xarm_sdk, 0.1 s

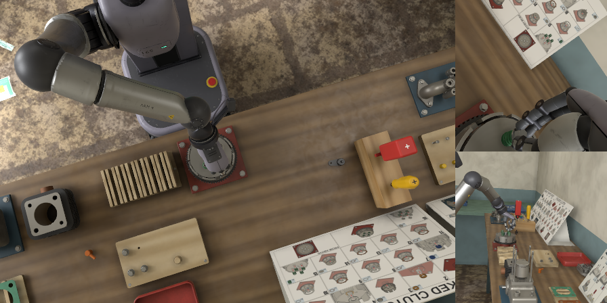R 455 72 118, -1 1 -100, 99 10 -1, 6, tips 12 29 104, 20 47 105, 5 49 106, -9 35 47. Base. Camera 548 61 1122, -11 3 -99, 30 95 0
arm.set_servo_cartesian([455.4, 72.3, 117.7, -179.3, -0.5, 95.8])
arm.set_gripper_position(61)
arm.move_thumb(12.3, 29.5, 104.1)
arm.move_index(19.5, 46.6, 105.2)
arm.move_middle(5.3, 49.2, 105.9)
arm.move_ring(-8.5, 35.2, 47.5)
base.move(0.0, 0.0, 0.0)

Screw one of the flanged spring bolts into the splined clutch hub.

arm.set_servo_cartesian([455.8, 72.0, 117.4, -179.7, -0.4, 60.4])
arm.set_gripper_position(0)
arm.move_thumb(13.7, 43.0, 99.2)
arm.move_index(18.2, 40.5, 103.0)
arm.move_middle(4.9, 39.9, 101.8)
arm.move_ring(-8.5, 35.3, 47.4)
base.move(0.0, 0.2, 0.0)
